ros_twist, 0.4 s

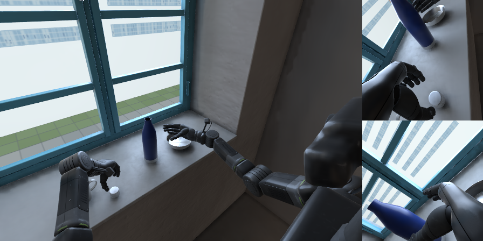R 706 -240 148, 35 94 0, 94 -35 0, 96, tips 15 -12 123, 21 106 124, 4 106 125, -13 107 122, -28 104 102. L 647 100 88, -1 -5 -100, -58 82 -3, 58, tips 15 -10 125, 21 -83 125, 4 -83 125, -12 -84 122, -28 -86 109. Camera 62 248 726, 63 -56 -53, -65 -76 2

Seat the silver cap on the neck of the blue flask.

right_twist: {linear: {x: 0.006, y: 0.023, z: -0.013}, angular: {x: 0.00, y: 0.00, z: 0.00}}
right_gripper: {position: 0.096}
right_thumb: {thumb_x: 0.000, thumb_y: 0.000, thumb_z: 0.000}
right_index: {index_x: 0.000, index_y: 0.000, index_z: 0.000}
right_middle: {middle_x: 0.000, middle_y: 0.000, middle_z: 0.000}
right_ring: {ring_x: 0.000, ring_y: 0.000, ring_z: 0.000}
right_little: {little_x: 0.000, little_y: 0.000, little_z: 0.000}
left_twist: {linear: {x: 0.009, y: -0.004, z: -0.028}, angular: {x: 0.10, y: -0.01, z: -0.06}}
left_gripper: {position: 0.059}
left_thumb: {thumb_x: 0.000, thumb_y: 0.000, thumb_z: 0.000}
left_index: {index_x: 0.000, index_y: 0.000, index_z: 0.000}
left_middle: {middle_x: 0.000, middle_y: 0.000, middle_z: 0.000}
left_ring: {ring_x: 0.000, ring_y: 0.000, ring_z: 0.000}
left_little: {little_x: 0.000, little_y: 0.000, little_z: 0.000}
